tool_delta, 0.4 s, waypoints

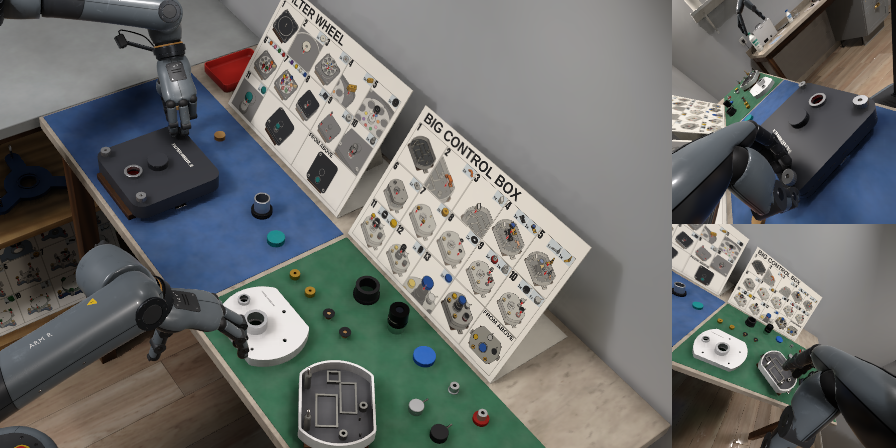R -115 1084 811, 0 100 0, 94 0 35, 96, tips 17 -13 122, 29 106 123, 6 107 125, -18 107 121. L -237 1251 1498, -1 100 1, -42 -1 91, 29, tips 17 -24 123, 26 -70 125, 6 -69 125, -13 -40 67. Base. Camera 2180, 6 71 70, 100 -8 0

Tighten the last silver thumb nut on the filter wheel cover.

R500500501 L502501500500500415501t500501500i499501500m500500500r500500500 B500500500
